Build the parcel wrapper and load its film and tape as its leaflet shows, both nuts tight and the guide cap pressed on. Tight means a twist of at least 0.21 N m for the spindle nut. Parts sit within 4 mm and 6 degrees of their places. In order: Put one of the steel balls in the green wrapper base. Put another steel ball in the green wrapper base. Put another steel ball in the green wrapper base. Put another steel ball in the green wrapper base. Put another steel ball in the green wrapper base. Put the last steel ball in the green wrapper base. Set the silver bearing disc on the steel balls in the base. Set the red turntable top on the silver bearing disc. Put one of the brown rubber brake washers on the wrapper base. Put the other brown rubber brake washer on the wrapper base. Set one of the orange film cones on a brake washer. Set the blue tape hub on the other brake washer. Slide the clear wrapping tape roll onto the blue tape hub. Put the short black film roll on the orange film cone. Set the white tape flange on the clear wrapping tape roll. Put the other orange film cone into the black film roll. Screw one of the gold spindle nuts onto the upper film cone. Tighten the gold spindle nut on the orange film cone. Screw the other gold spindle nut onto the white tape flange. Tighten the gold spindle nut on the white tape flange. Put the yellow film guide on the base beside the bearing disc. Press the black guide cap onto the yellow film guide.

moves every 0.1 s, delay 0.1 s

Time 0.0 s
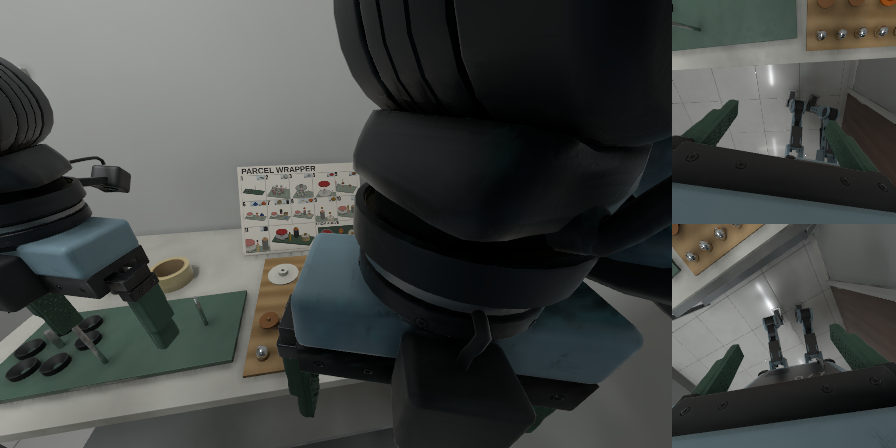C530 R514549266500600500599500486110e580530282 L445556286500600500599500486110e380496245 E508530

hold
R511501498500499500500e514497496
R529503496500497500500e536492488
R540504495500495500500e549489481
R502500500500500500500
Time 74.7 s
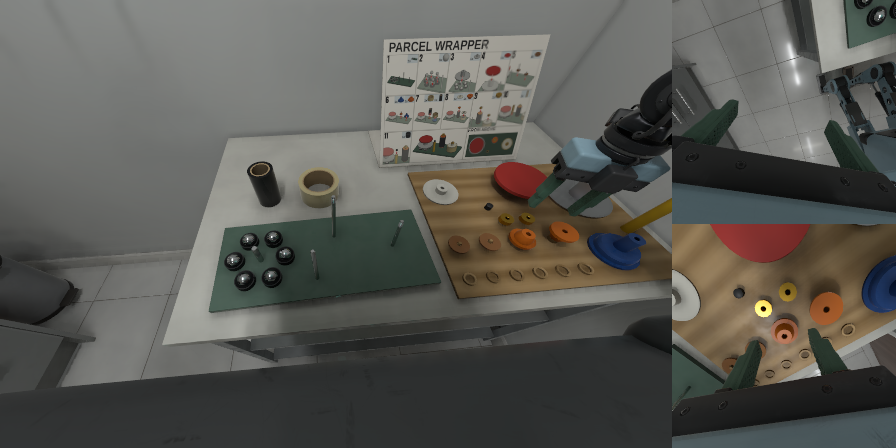C554 R610585319500600500595500468060e645540251 L398548265500600501591500459110e359529209 E495554

hold
hold
B500499500
B507495500
B516489500
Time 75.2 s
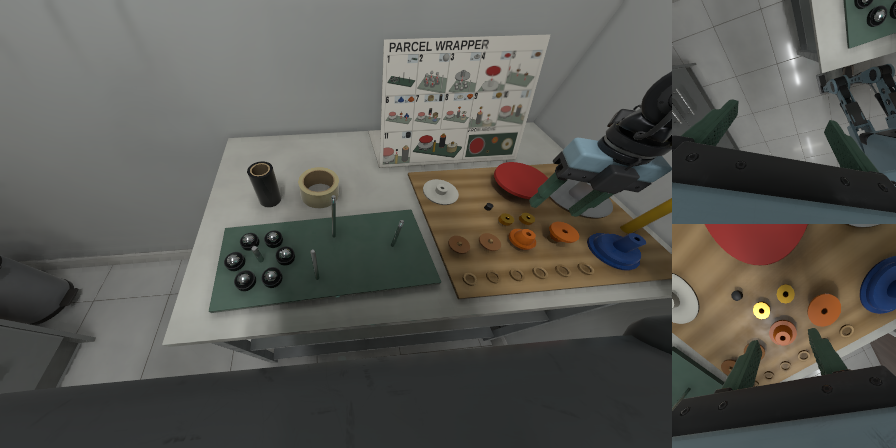C554 R610585319500600500595500468060e646540252 L398548265500600501591500459110e360529210 E495554

B521486500
B518488501
hold
hold
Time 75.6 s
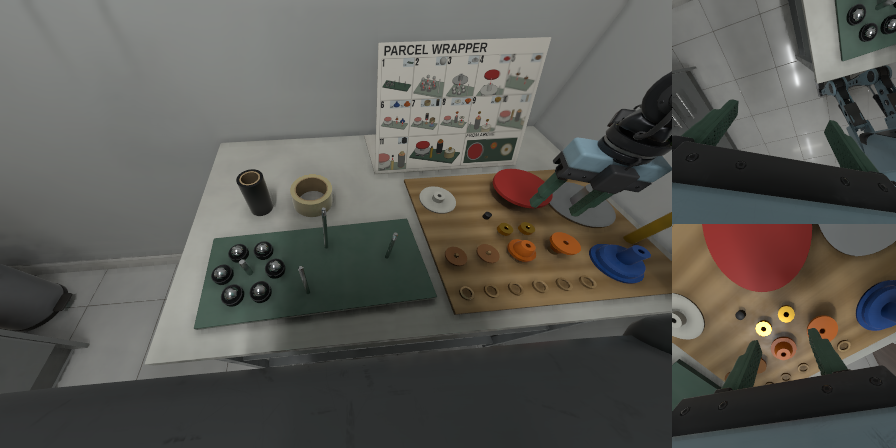C555 R610586319499600499595500468060e645540250 L398548264500600500591500459110e358529208 E495554

hold
hold
hold
hold
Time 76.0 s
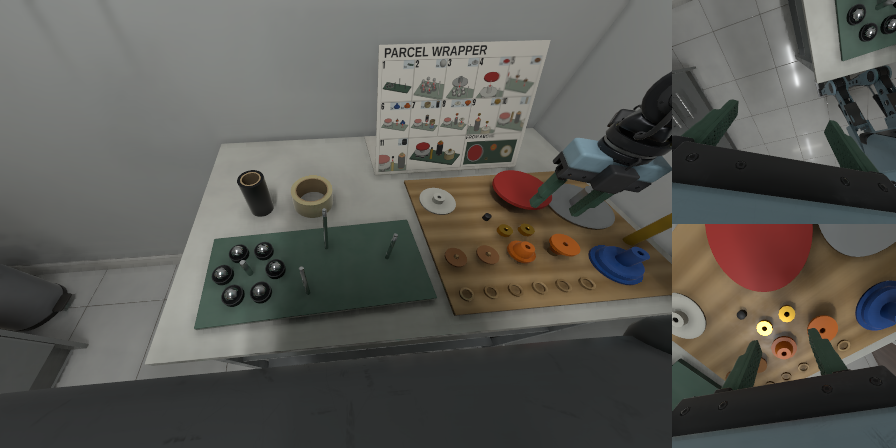C554 R610585319500600500595500468060e645540251 L398548265500600501591500459110e359529209 E495554

hold
R509499504500501500500
R520498511500502500500
R528498517500503500500
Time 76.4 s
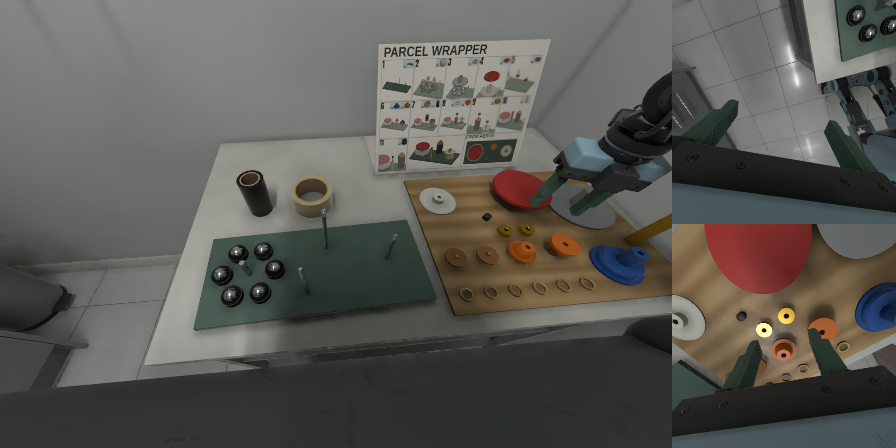C554 R613585321500600500594500467060e645540251 L398548265500600501591500459110e359529209 E495554

R532498519500504500500
R534499519500505500500
R535499519500505499500
R535499519500504499500
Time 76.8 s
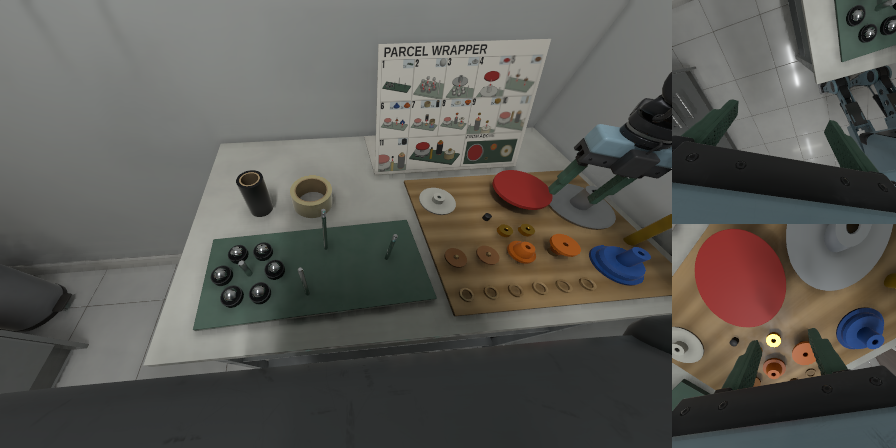C554 R627584329499600499592500461060e644541255 L398548265500600501591500459110e359529209 E495554

R535499519501504500500
R536502519501504499500
R536506518501504499505
R536512515500505499500
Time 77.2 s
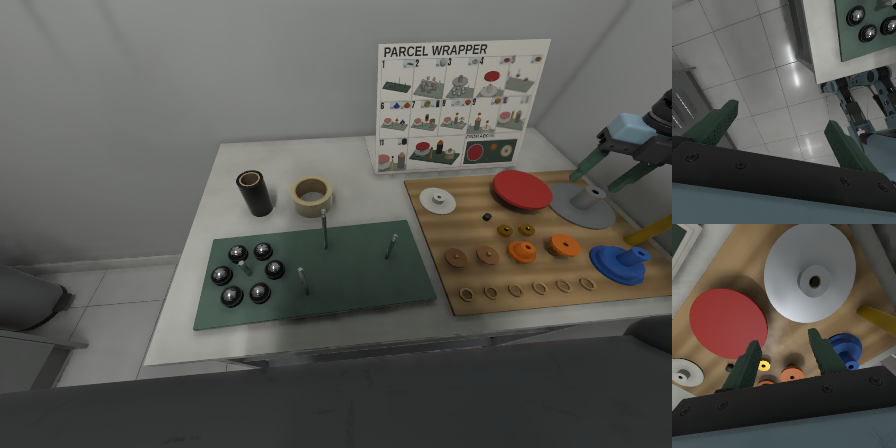C554 R642584337500600500590500456060e640541261 L398548265500600501591500459110e359529209 E495554

R534516511500505499497
R526515507
R517511504501502499500
R508506502
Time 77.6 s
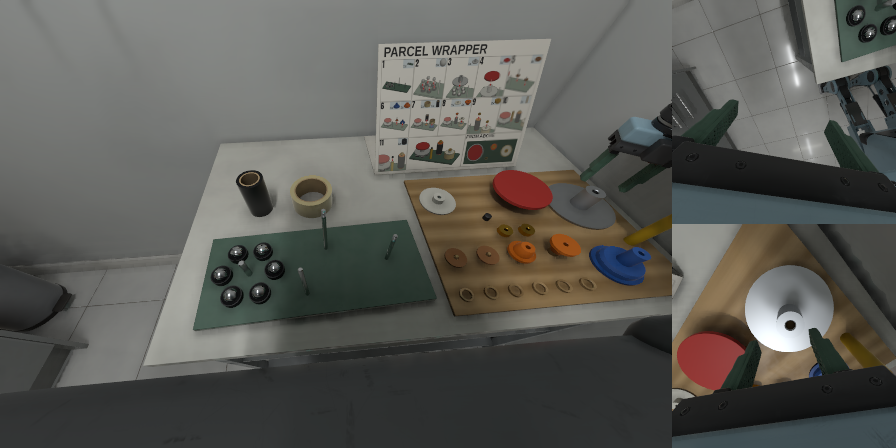C554 R655590341500600499587500451062e637542266 L398548265500600501591500459110e359529209 E495554

hold
R500500500500500500500
hold
hold
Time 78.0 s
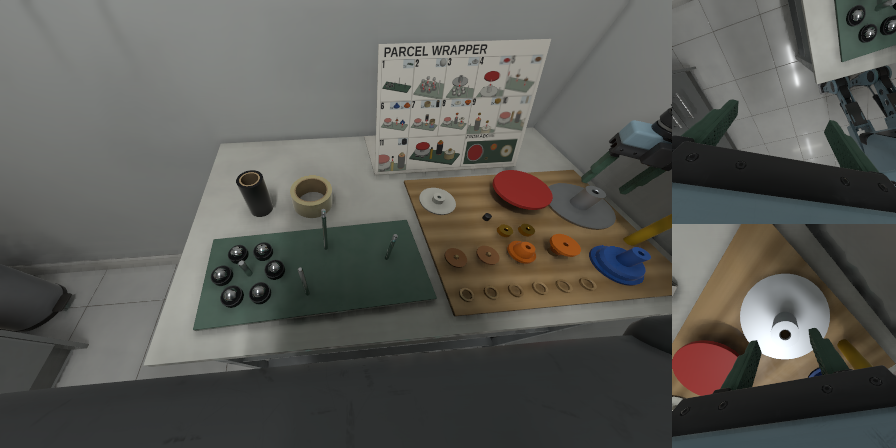C554 R656591341500600500587500450062e637543266 L398548265500600501591500459110e359529209 E495554

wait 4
R499500501
hold
R500500500
hold
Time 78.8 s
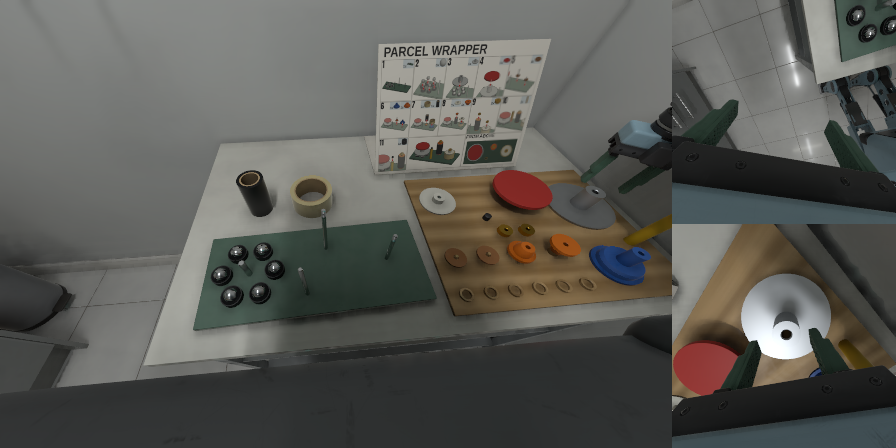C554 R656591341500600500587500450062e637543267 L398548265500600501591500459110e359529209 E495554

R500503500500500500503
R500508500
R500513501500499500495
R501516501
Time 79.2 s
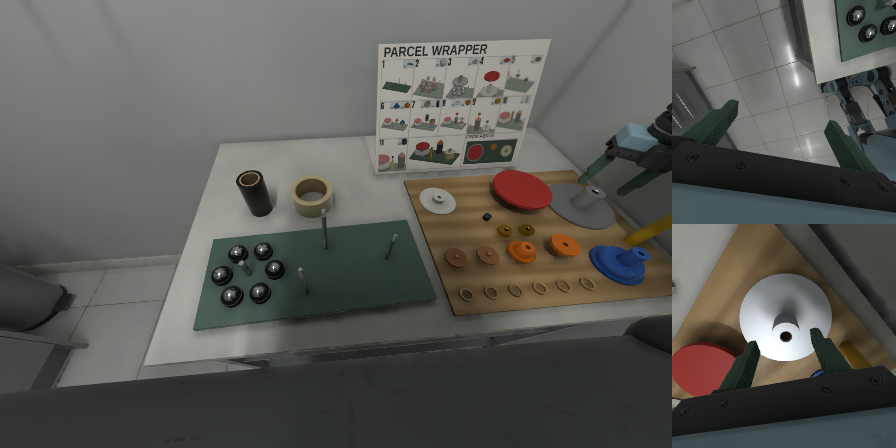C554 R656594341500600500587500451062e637544267 L398548265500600501591500459110e359529209 E495554

R501518501500499500495
R501519500500499500496
R500517500500499500497
R500512500500499500500
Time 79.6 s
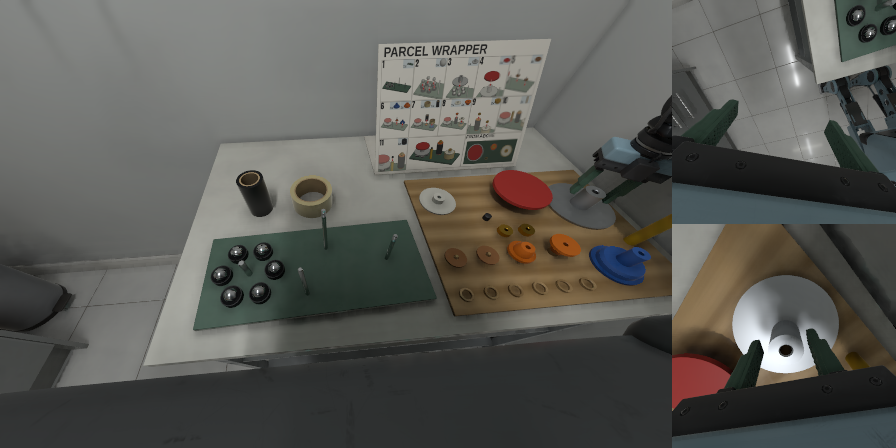C554 R657602341500600500588500452054e637546267 L398548265500600501591500459110e359529209 E495554

R500506501
R501502500
hold
R500500500
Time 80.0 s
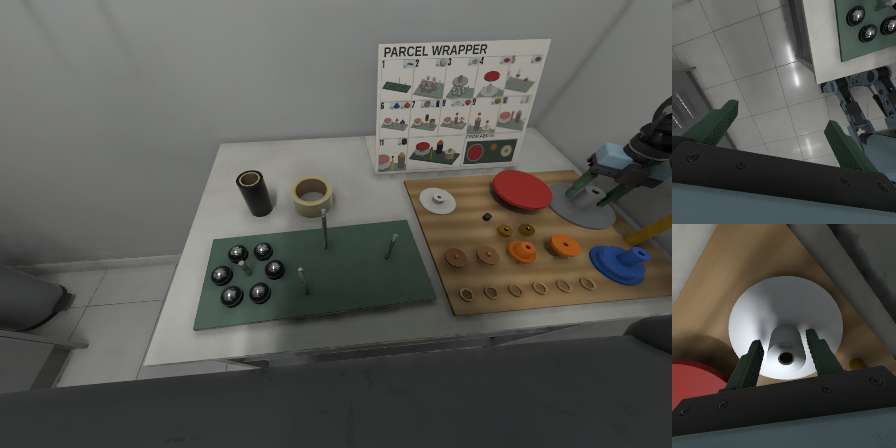C554 R657604342500600500588500452054e636547267 L398548265500600501591500459110e359529209 E495554

hold
R500500500500500500460
R500500500500500500460
R500500500500500500460
R500500500500500500461
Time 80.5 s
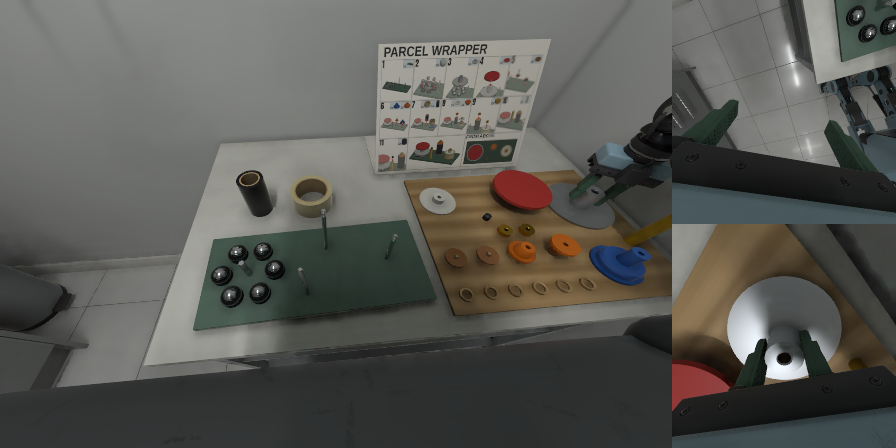C554 R657604342500600500588500452039e636547267 L398548265500600501591500459110e359529209 E495554

hold
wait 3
R500487500e501492500
R500473500
R498458500
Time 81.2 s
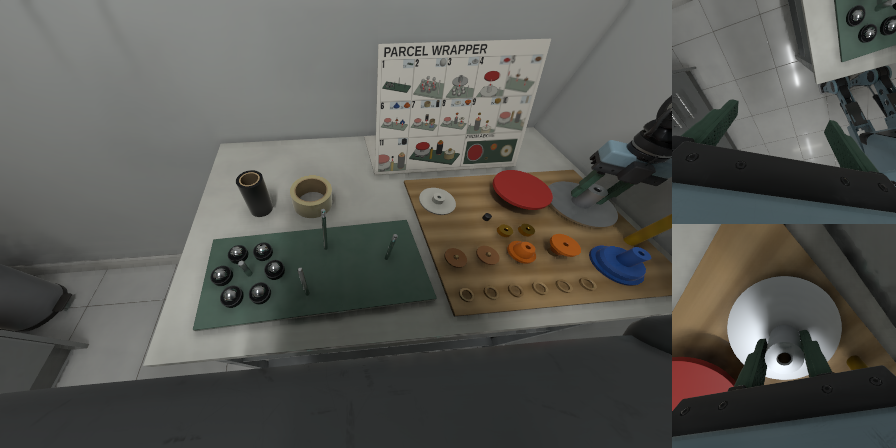C555 R657599342500600500588500452040e637544267 L398548265500600501591501459110e359529209 E495554

R494451499500499500500
R484452495500497500500
R473459490500495500500
R463470485500492500500
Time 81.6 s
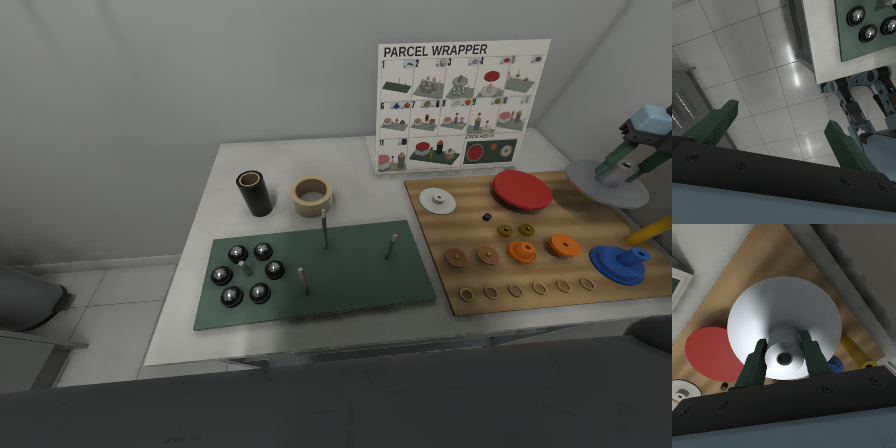C555 R650580339500600500590500456040e639539264 L398548265500600500591500459110e359529209 E495554

R456479483500491501500
R453484483500491501500
R452486483499491501500
R452486483499491501500
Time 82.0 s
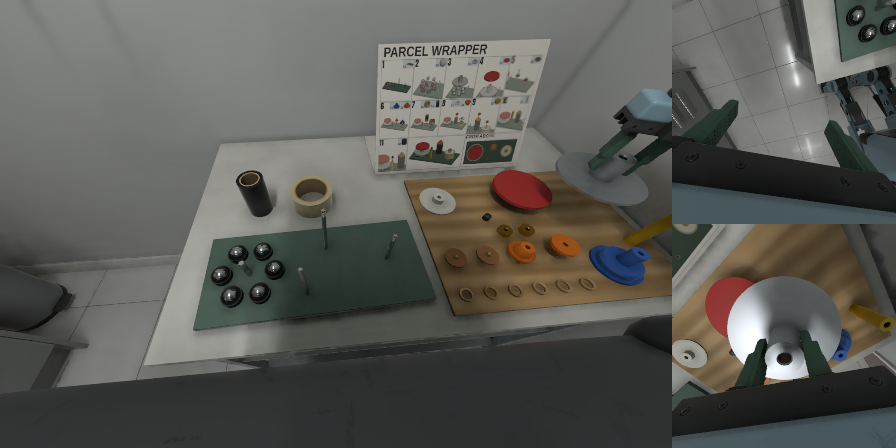C554 R631572332500600500595500468040e642538258 L398548265500600500591500459110e359529209 E495554

R452487483500491500500e502495497
R453489483500491500500
R453491483499492501500
R453493483499492501500
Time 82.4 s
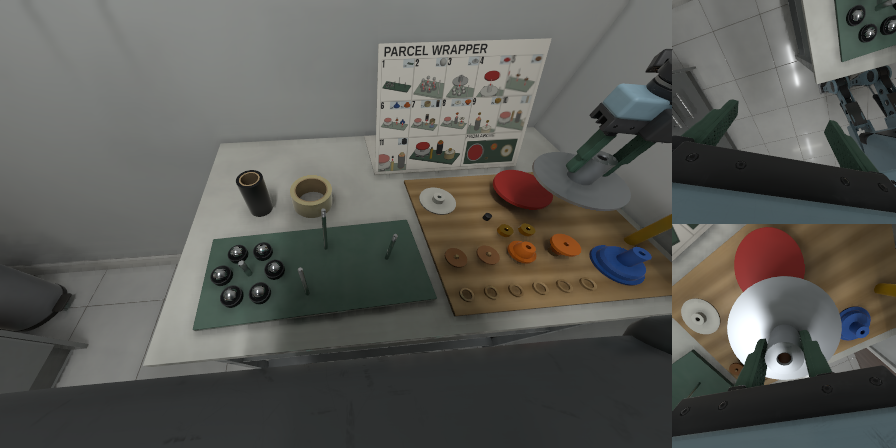C554 R611567325500600500598500481040e642536258 L398548265500600500591500459110e359529209 E495554

R453495483500492501500
R451496482500492501500
R450495481499492500500
R450495481499492500500e490495517
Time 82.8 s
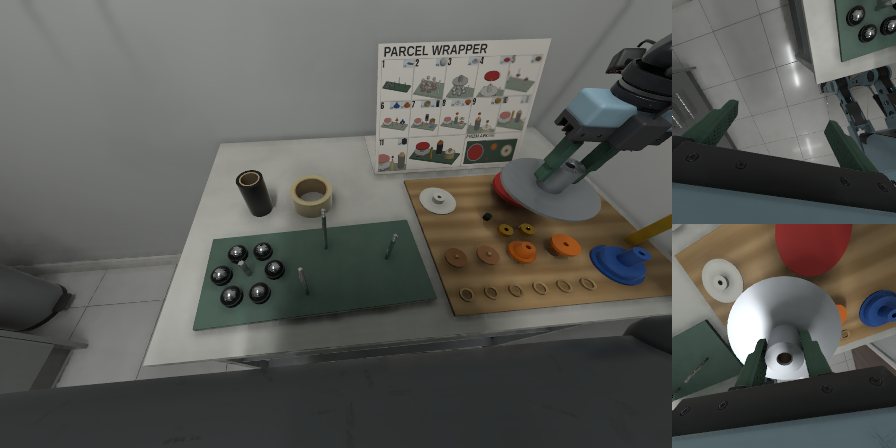C554 R591565317501600500600499492040e639536263 L398548265500600500591500459110e359529209 E495554

R451496482500492501500e487493519
R451497483500493501500
R450498483500493501500
R450496483500492500500e479488526
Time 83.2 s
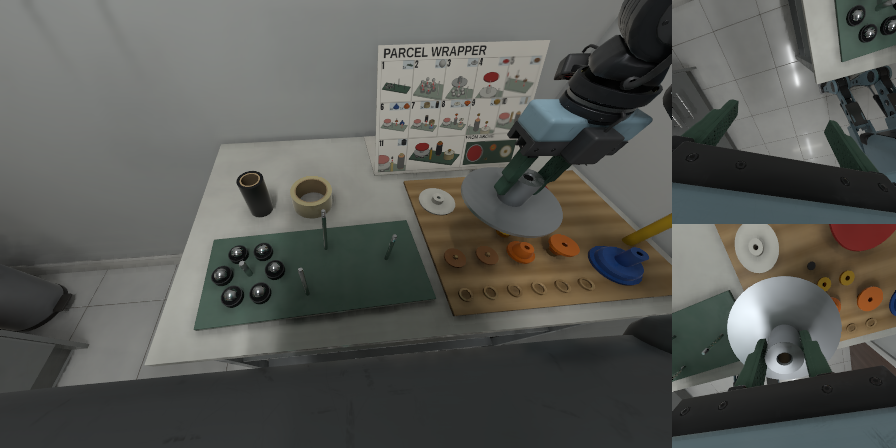C554 R570565310500600500600500503040e633535273 L398549265500600500591501459110e359530209 E495554

R451495484499492500500e475483526 Le500500499
R450495485499492501500e470486528
R450497486500492501500e466491529
R449498489500493500500e463492529
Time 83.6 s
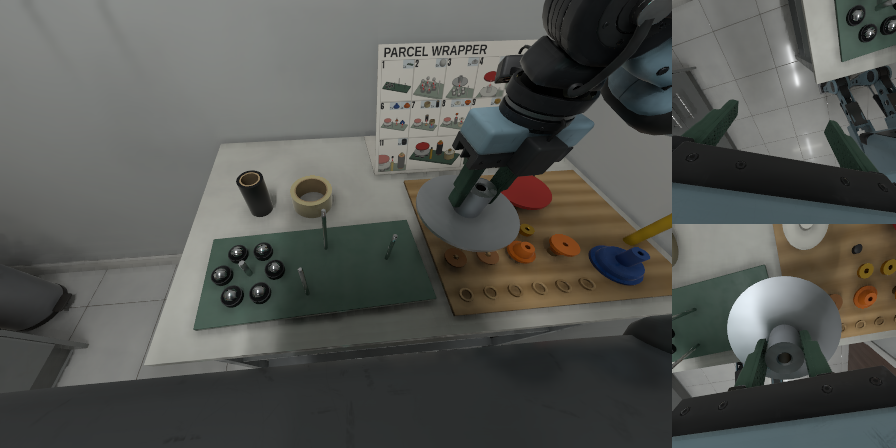C554 R548563303500600500599500515040e620529284 L398549265500600501591501459110e359529209 E495554

R449499491500493500500e459493528
R449498494500493500500e456493526
R449497496500493501500e454494523
R448498496500493501500e452492519
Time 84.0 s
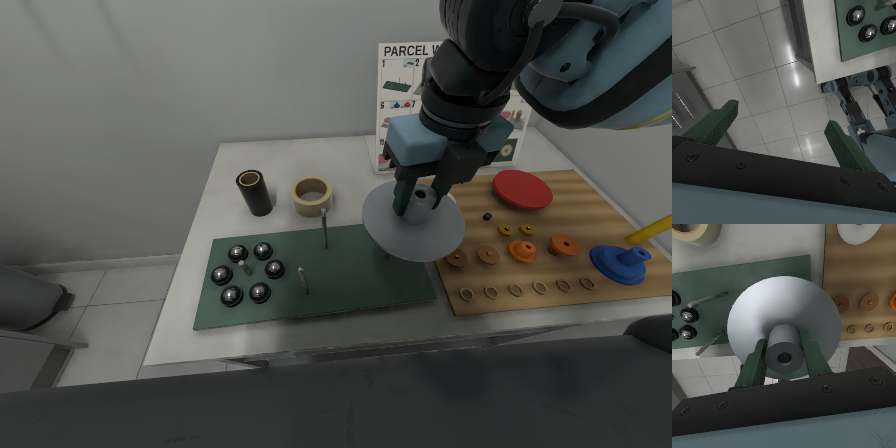C554 R526563300500600500597500525040e601526296 L398549265500600501591501459110e359530209 E495554

R448501495500492500500
R449499495500492500500
R449497497500493501500
R450499497500493501500
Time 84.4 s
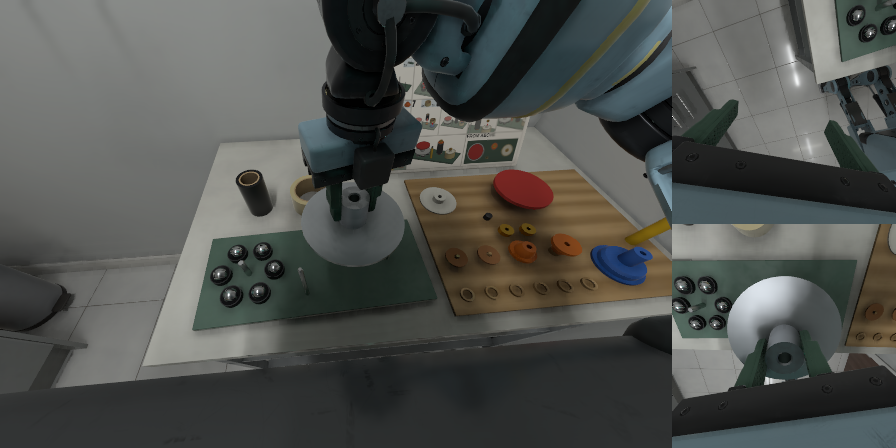C554 R504562298500600500593500536040e579523302 L398548264500600500591501459110e359528209 E495554

R450499495500493500500
R450498494500494500500e451494499
R450498495501495500500e452492495
R449500496501496501500
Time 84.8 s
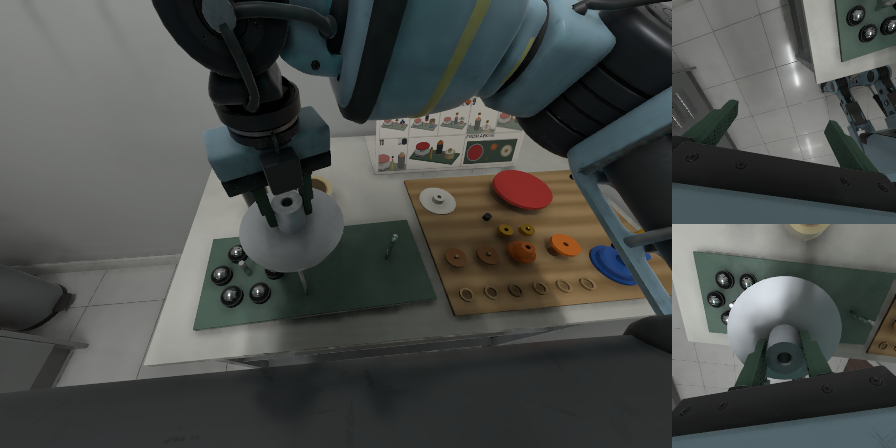C554 R482562296501600500590500545040e557521301 L398548265500600500591501459110e359529209 E495554

R450505496
R455514497
R463527498
R476539499
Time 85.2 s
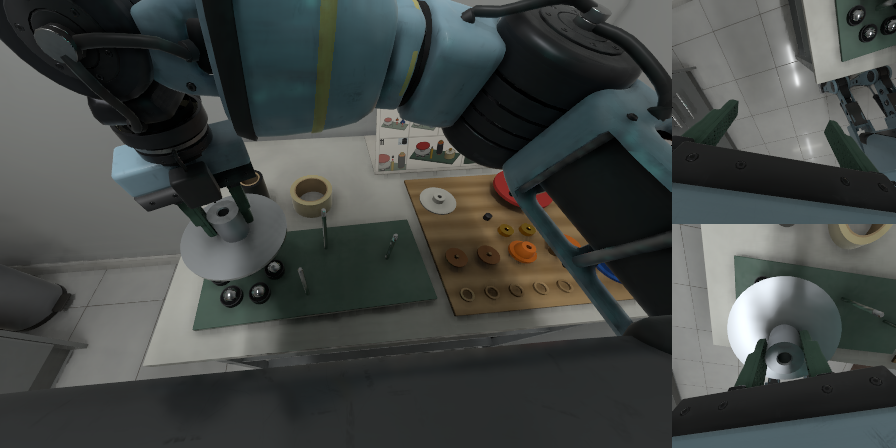C554 R462568294500600500589500546040e539524297 L398548264500600500591500459110e359528209 E495554

R489545500
R498538501
R501524501
R501511500
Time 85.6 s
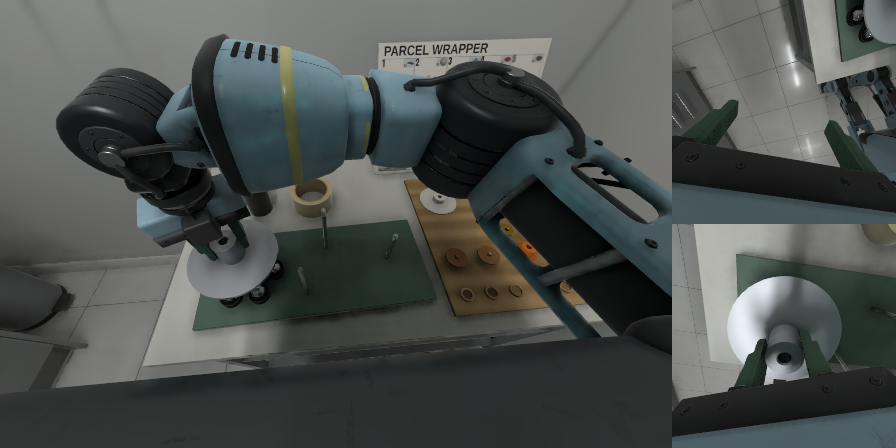C555 R459584294500600500589500546040e537532298 L398548264500600500591500459110e359529208 E495554

hold
hold
hold
R500500501
R500502501
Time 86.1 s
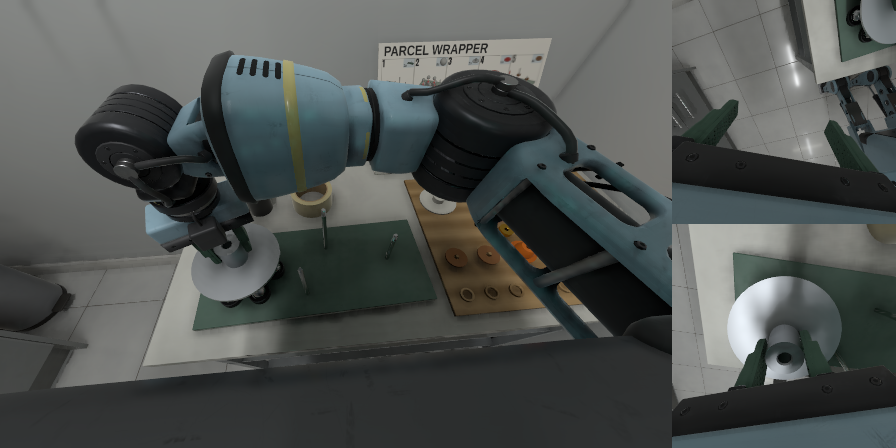C554 R459585294500600500589500546040e537533298 L398548264500600501591500459110e359529209 E495554

R500504500
R500504499
R500504499
R500505499
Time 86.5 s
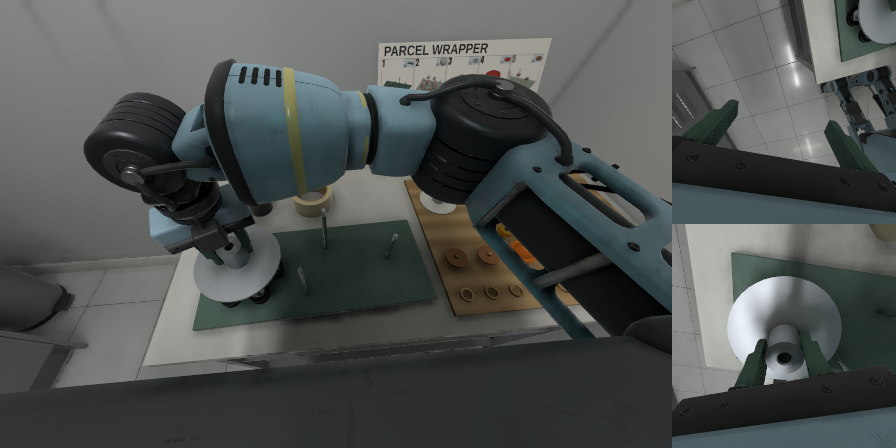C554 R459587294500600500589500546040e537534298 L398548264500600501591500459110e359529209 E495554

R500505500
R500505500
R500505500
R500505500
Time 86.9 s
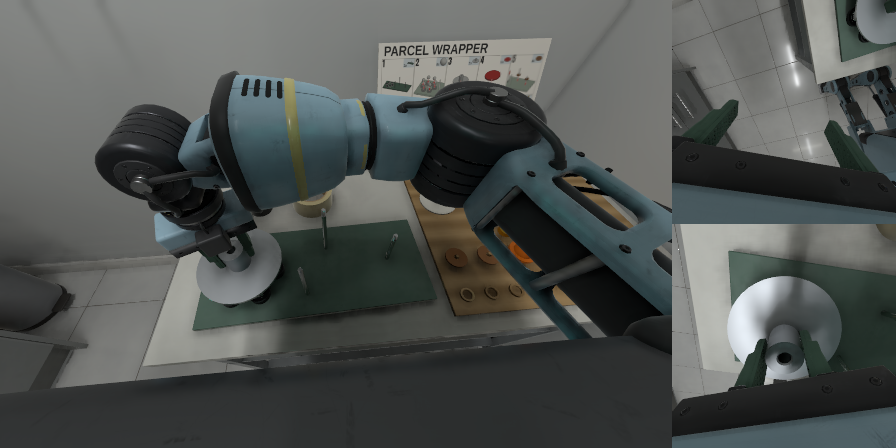C554 R459590294500600500589500546040e537536298 L398548264500600501591500459110e359529209 E495554

R500504500
R500504500
R500504500
R500504499
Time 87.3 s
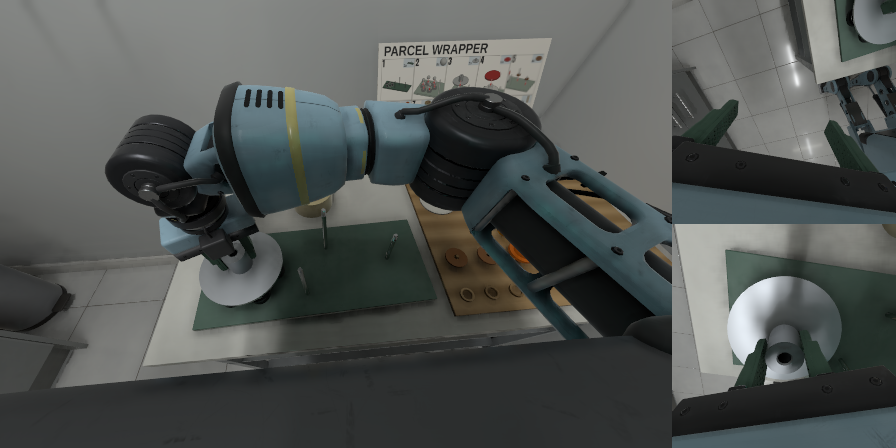C554 R459592294500600500589500546040e537537298 L398548264500600501591500459110e359529209 E495554

R500505499
R500505500
R500504500
R500503500
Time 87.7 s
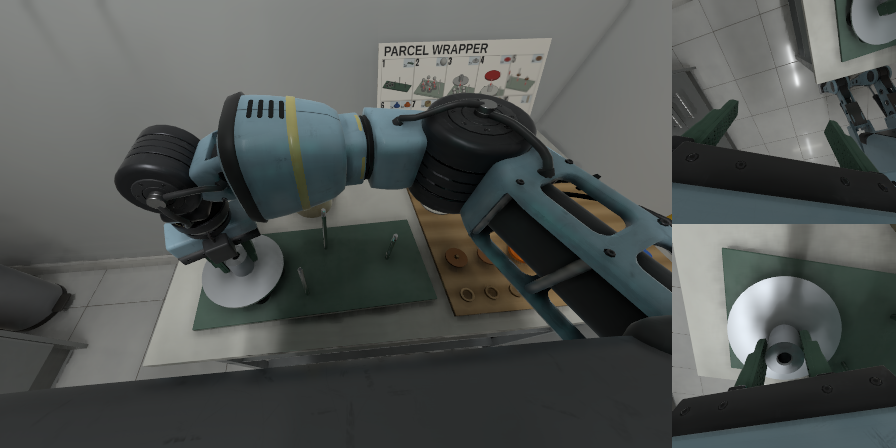C554 R459595294500600500589500546040e537538298 L398548264500600501591500459110e359529209 E495554

R500503500
hold
hold
R500499500
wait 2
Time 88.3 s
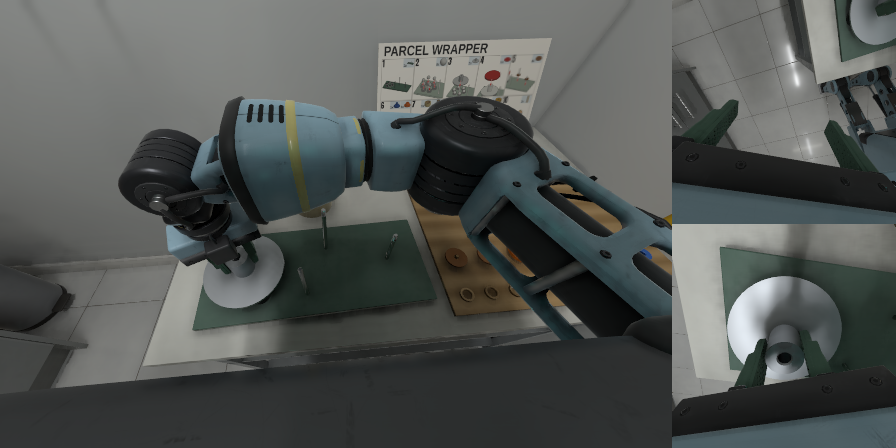C554 R459596294500600500589500546040e537539298 L398548264500600500591500459110e359529209 E495554

hold
R500500500500500500516
hold
hold
hold
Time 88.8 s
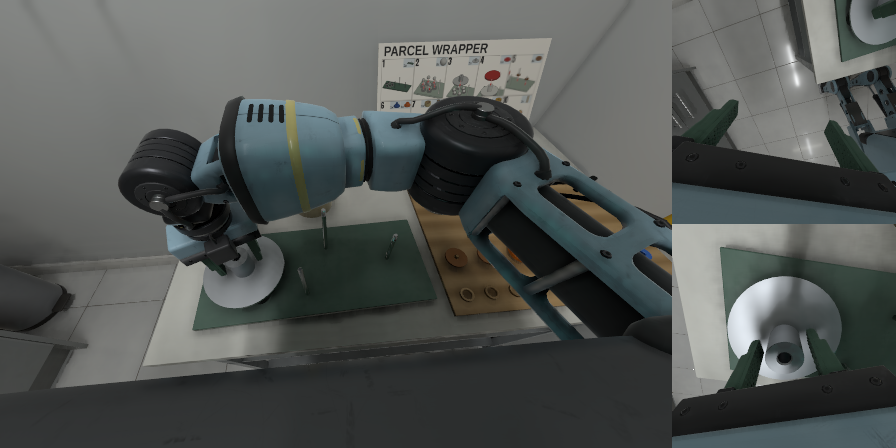C554 R459596294500600500589500546056e537539298 L398548264500600501591500459110e359529209 E495554

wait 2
R500488500
R500475500
R500462500
R503455499500500500504
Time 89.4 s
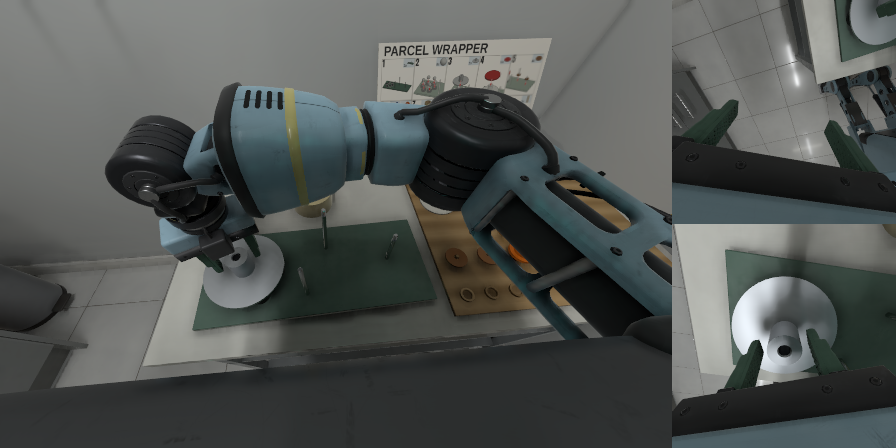C554 R459588294500600500589500546056e537534298 L398548264500600501591500459110e359529209 E495554

R513455498500501500500
R524461498499501499509
R536474498499502499500
R545485497500502500508
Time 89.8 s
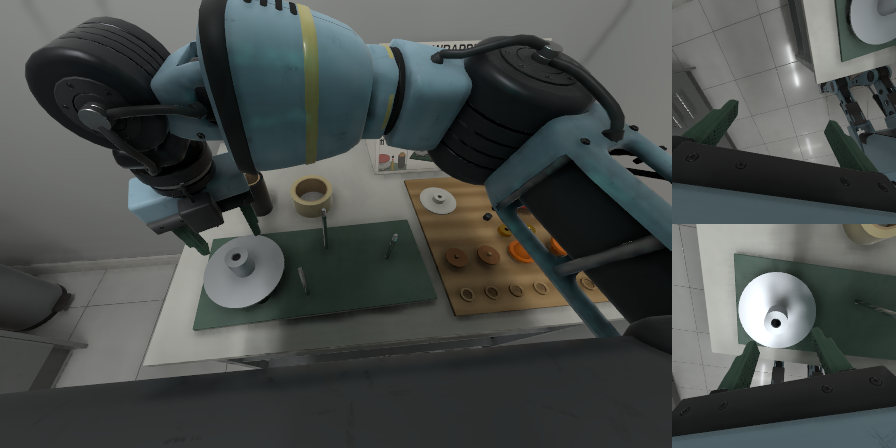C554 R466570294500600500589500545069e545525300 L398548264500600501591500459110e359529209 E495554

R550492497500502500500
R551495498500503500506
R550498500499504499500
R549500504499505499505
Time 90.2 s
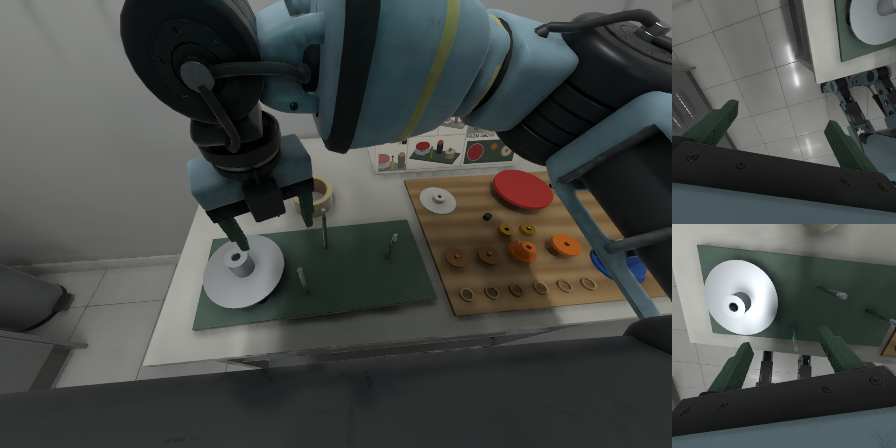C554 R488567293499600500591500541083e566525303 L398548264500600501591500459110e359529209 E495554

R549503508499506499500e550503498
R550505510500507500505e551504494
R550505511500508500500e550505491
R549505510499508499505e548507488
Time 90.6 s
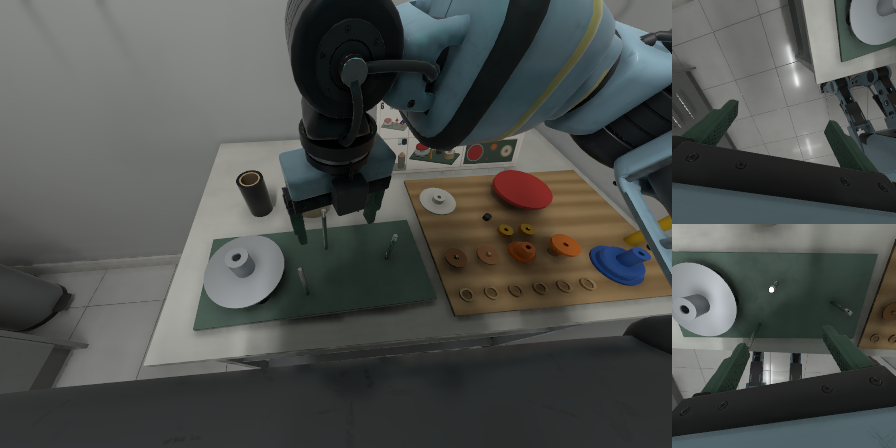C554 R509568296499600500595500532093e588527300 L398548264500600500591500459110e359529209 E495554

R548503511499507499500e546506485
R548504511500507499505e545507483
R547505512500508500500e544507479
R547505512500508500505e541507477
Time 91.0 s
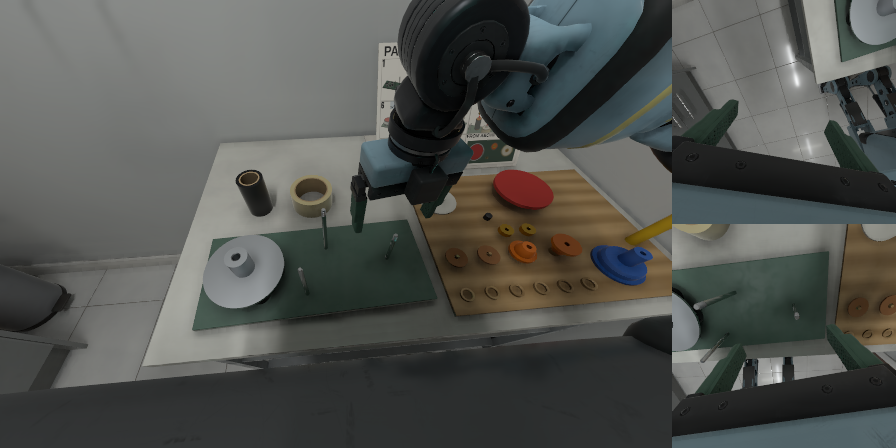C554 R530569301500600500598500521103e608529293 L398547264500600500591500459110e359528208 E495554

R548504512500507500500e540506474
R549506512500507499500e539507472
R548506513500508499500
R547505514500508499500
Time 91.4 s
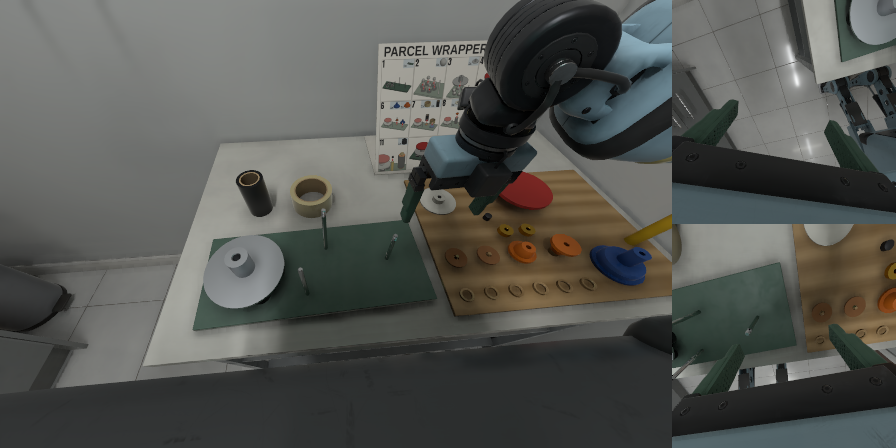C554 R551572306500600500599500510108e625533281 L398548264500600500591500459110e359528209 E495554

R546507517500508500500
R545509520500509500500
R544509522500509500500
R544509523500509499500e514503482
